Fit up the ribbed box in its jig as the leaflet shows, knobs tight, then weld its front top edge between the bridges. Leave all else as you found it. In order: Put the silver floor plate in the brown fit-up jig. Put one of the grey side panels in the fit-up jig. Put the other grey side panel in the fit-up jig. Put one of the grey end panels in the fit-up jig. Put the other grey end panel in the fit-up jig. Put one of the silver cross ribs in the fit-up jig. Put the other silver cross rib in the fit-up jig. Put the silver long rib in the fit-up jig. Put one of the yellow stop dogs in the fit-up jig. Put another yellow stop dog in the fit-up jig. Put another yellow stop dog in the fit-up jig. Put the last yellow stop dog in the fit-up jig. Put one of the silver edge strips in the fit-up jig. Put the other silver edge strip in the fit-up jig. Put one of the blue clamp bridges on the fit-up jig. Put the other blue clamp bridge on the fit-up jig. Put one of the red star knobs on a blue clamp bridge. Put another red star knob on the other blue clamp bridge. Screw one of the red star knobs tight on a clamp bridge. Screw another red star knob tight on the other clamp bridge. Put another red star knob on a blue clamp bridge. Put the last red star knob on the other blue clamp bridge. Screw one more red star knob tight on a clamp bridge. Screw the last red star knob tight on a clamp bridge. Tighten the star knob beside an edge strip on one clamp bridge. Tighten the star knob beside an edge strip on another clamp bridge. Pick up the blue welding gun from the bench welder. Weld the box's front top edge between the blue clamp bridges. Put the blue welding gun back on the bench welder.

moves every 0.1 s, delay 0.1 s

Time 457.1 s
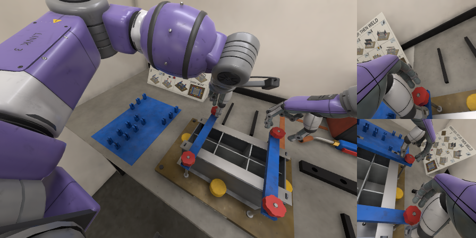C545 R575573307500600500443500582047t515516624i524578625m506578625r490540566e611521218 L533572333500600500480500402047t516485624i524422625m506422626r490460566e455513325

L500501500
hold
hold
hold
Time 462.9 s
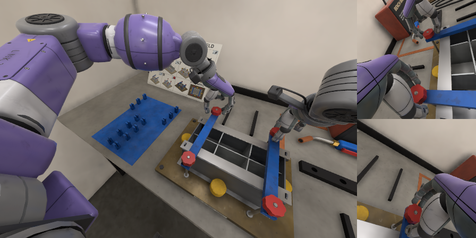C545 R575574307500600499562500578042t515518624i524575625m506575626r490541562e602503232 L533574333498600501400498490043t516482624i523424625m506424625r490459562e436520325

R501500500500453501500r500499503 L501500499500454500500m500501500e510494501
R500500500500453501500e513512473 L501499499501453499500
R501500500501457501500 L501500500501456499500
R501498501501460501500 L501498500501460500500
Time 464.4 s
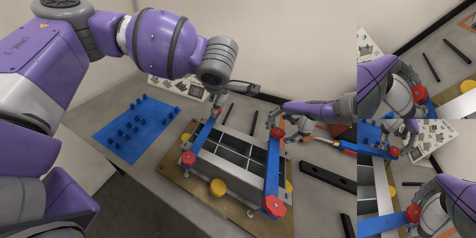C545 R575574307500600500471500596040t515519624i524575625m506575626r490540566e610512216 L533574332499600500451500413041t516482624i524425625m506425625r490460566e447514325

hold
R500500500500501500500t500504500i499495500m500495500e498494501 L500500500500501500500t499496500i500504500m500504500
Rm500494500e498494501 Lm500505500
R500499500500501500500t500504500i500494500m500494500 L500500500500502500500t500496500i500504500m500505500
R500500500500502500500t500504500i500500499m500499499 Lt500496500i500501500m500499500
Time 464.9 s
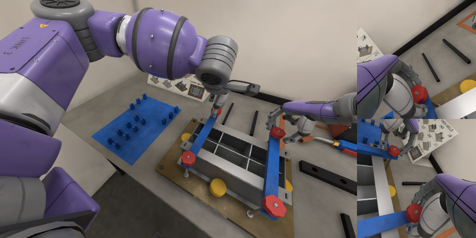C545 R575574307500600500472500596035t515521624i524572626m506571626r490540566e610510216 L533574332499600500450500413036t515479624i524427625m506428625r490460566e447514325

L500500500500502500500t500496500i500499500m500499500
R500500499500503500500t500504500 L500500499500503500500t500496500
R500499499500511500500t500504500i500501500 L500500500500511500500t500496500
R500499500500520500500t500504500i500501500 L500500500500520500500t500496500
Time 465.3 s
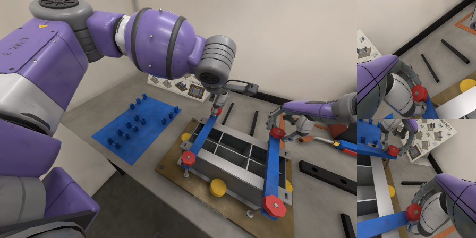C545 R575574307500600500474500597032t515525624i524573625m506571625r490540566e609510216 L533574332499600500448500415033t515475624i524427625m506427626r490460566e446514325

R499499500500525500500t501505499i499498500m500497499 L499500501500524500500t501488497i499506499m500507498r500500499
R499500500500526500500t502517495i499492499m500491497r500500498e497497507 L499500501500525500500t502476492i498513498m500513496r500500497
R499500501500525500500t504530489i498485497m500485495r500500497e498503510 L500500501500525500500t503467486i498518495m499518493
R499500501500525500500t507535485i498483496m499482493 L501500501500525499500t502466485i498518495m500518493r500500497
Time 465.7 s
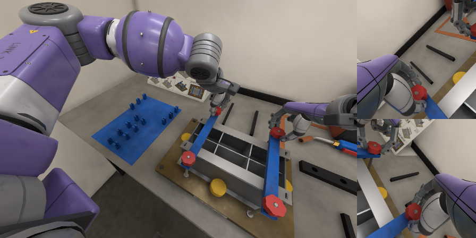C545 R575574307500600500506500600029t513527624i523572625m506571625r490540565e608507218 L533574332498600501424499435028t517472624i524428625m506429625r490459565e440517325

R499499501500526500500m499482493r500500497 L501500501500526499500t499467486r500500497
R500499501500526499500t510536485i498483496m499481493r500500497 L501499500499526500500t497467485m501515494
R500499501500525499500t511536484i498483495 L501499499499526500500t494468485r499500497e498503500
R500499501500525500500r500501497 L501500500500526499500t492468485r499500497
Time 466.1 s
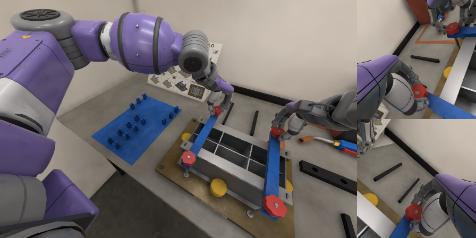C545 R575574307500600500540500592026t510528624i524570625m506570625r490540561e607507223 L533574333499600501406499465025t523470624i523430625m505431624r491459561e435519324

R500500501500525500500 L501500500500525499500
R500499500499526500500 L501499500500526500500t491468485r500499497
R500499501499526500500t512537484r500501498 L502499500500526500500
R500499501500526500500e485496522 L502499499500527500500t489468485
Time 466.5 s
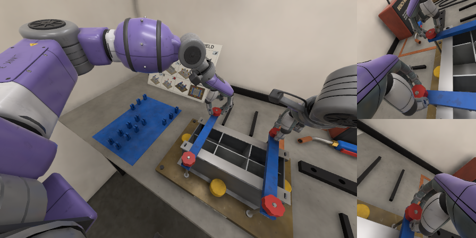C545 R575575307500600500569500572026t511528624i524569625m506569625r490541558e603506232 L533575333500600501400500500025t523470623i523430625m505431624r490459558e436523325

R500499501500526499500 L502499499500527500500r500498499e515507504
R500499501499525500500t513537483r500501499 L502499499500525500500t488468486
R500499501499519500500 L502499500500520500500
R500499501500513500500 L502499500500514500500t486468485
